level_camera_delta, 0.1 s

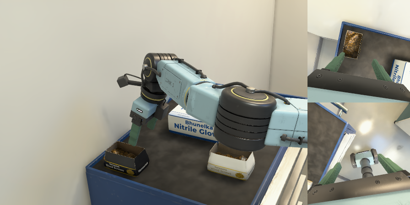R 559 466 1113, 0 100 0, 97 0 25, 110. L -64 519 895, -29 94 17, 51 0 86, 82. Camera 622, -3 43 90, 100 6 0

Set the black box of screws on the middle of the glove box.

R500500500 L481511487500500500500
